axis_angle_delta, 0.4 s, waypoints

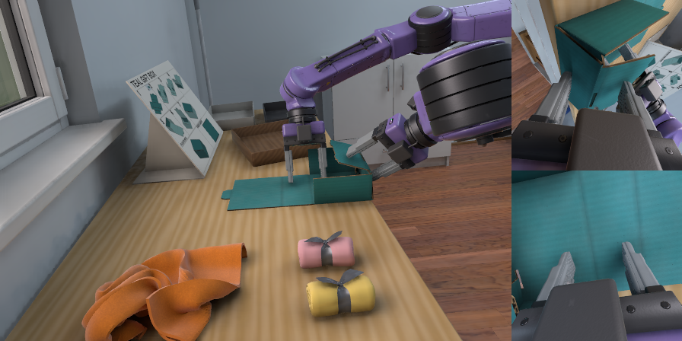R 612 -2 799, -11 36 -93, 95 31 0, 65. L 478 22 846, 79 -23 -57, 61 20 77, 64. Base. Camera 364 884 1172, 36 -86 -35, -93 -35 -11

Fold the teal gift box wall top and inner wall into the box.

right position: 0.0 0.0 -0.8; rotation: -0.39 0.37 0.84 0.3; gripper: 6.5
left position: 0.6 -0.2 -1.0; rotation: 0.19 0.89 0.41 13.6; gripper: 5.7
base: 0.0 0.0 0.0
